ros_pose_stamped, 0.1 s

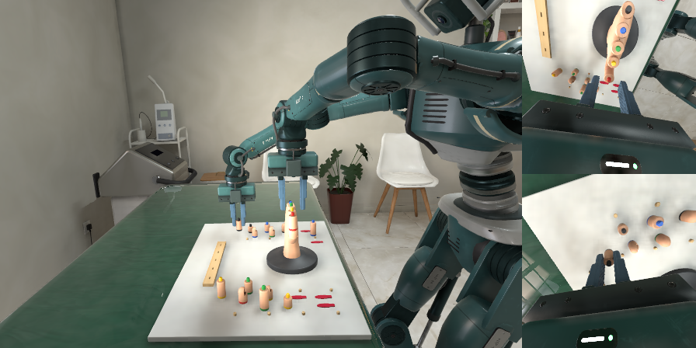R 602 -158 65, 0 1 -100, -100 -1 0, 17. L 444 71 199, 1 0 -100, -100 -3 -1, 35. Base. Camera 478 810 452, 5 -97 -24, -100 -4 -4
right_pose: {position: {x: 0.6022, y: -0.1578, z: 0.0652}, orientation: {x: -0.710, y: 0.705, z: 0.004, w: 0.001}}
right_gripper: {position: 0.0166}
left_pose: {position: {x: 0.4435, y: 0.0711, z: 0.1985}, orientation: {x: -0.719, y: 0.695, z: -0.002, w: 0.003}}
left_gripper: {position: 0.0348}
base: {forward: 0.0000, left: 0.0000, turn_left: 0.000}

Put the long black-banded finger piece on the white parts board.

right_pose: {position: {x: 0.6020, y: -0.1569, z: 0.0608}, orientation: {x: -0.710, y: 0.705, z: 0.005, w: 0.001}}
right_gripper: {position: 0.0094}
left_pose: {position: {x: 0.4436, y: 0.0712, z: 0.1929}, orientation: {x: -0.719, y: 0.695, z: -0.002, w: 0.003}}
base: {forward: -0.0002, left: -0.0001, turn_left: 0.000}
